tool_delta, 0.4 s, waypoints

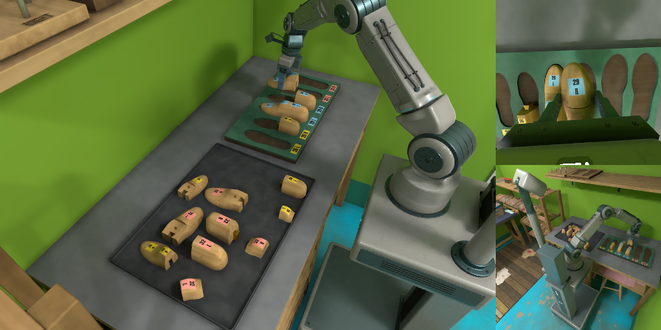R 134 686 1132, -11 99 4, 41 1 91, 62. Base. Camera 802, 0 71 71, 100 0 0

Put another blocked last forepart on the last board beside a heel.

R499517541499500505496 B500500500
